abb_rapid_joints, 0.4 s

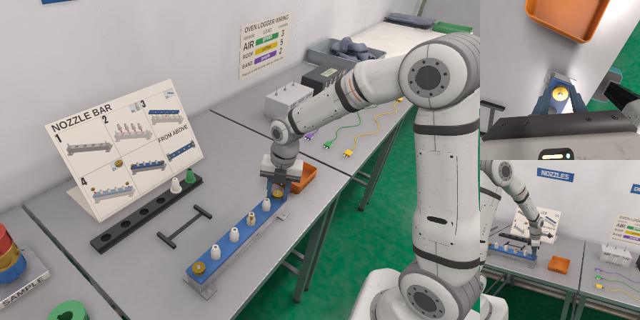R joints 17 17 120 0 43 -129, 474 -126 76, 0 0 -100, -92 -39 0, 37. Torso joints 455. Base. Camera 205 504 716, 43 -66 -61, -82 -57 4
MoveAbsJ [16.8,17.2,120.2,-0.4,42.7,-129.2], vmax, fine, tool0;
g_MoveTo 36.8;
Set_torso [455.0];
Set_base [0.0,0.0,0.0];

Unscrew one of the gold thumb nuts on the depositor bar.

MoveAbsJ [16.9,17.3,120.1,-0.2,42.9,-71.4], vmax, fine, tool0;
Set_base [0.2,0.0,0.0];
